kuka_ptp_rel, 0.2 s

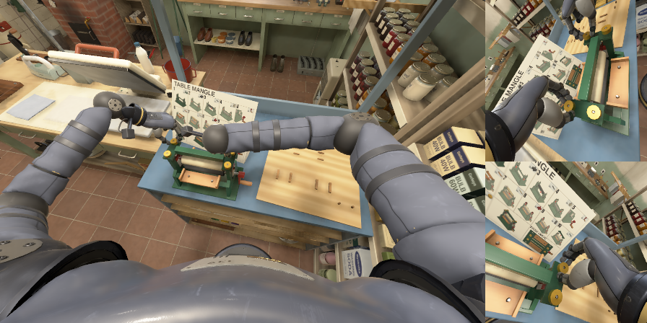R joints 73 4 -96 97 37 -98 108, 484 67 222, 0 0 -100, 97 -25 0, 21, tips 16 28 125, 24 64 126, 6 64 126, -10 43 56, -22 41 51. L joints 29 53 -28 95 82 -71 -41, 518 295 223, -1 0 -100, -51 86 1, 22, tips 16 -28 124, 24 -65 126, 7 -65 125, -9 -42 56, -22 -41 51. Torso joints 911. Base. Camera 119 4 747, 52 3 -85, 6 -100 0

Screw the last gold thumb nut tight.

R: PTP_REL {A1 2.81, A2 6.80, A3 -2.51, A4 5.30, A5 -0.46, A6 15.97, A7 -16.15}
R: GRIP(32.9)
R: SET_thumb({thumb_x -0.9, thumb_y -7.0, thumb_z 0.0})
R: SET_index({index_x 0.0, index_y 6.6, index_z 0.0})
R: SET_middle({middle_x 0.0, middle_y 8.0, middle_z 0.0})
R: SET_ring({ring_x 0.1, ring_y -2.3, ring_z 2.2})
L: PTP_REL {A1 -6.54, A2 -0.63, A3 4.78, A4 8.48, A5 -17.15, A6 3.29, A7 27.82}
L: GRIP(31.7)
L: SET_thumb({thumb_x -0.3, thumb_y 4.4, thumb_z 0.0})
L: SET_index({index_x 0.2, index_y -7.1, index_z 0.0})
L: SET_middle({middle_x 0.0, middle_y -6.2, middle_z 0.0})
L: SET_ring({ring_x -0.1, ring_y 1.1, ring_z 2.3})
L: SET_little({little_x 0.6, little_y -0.5, little_z 1.1})
SET_torso({t1 -1.3})
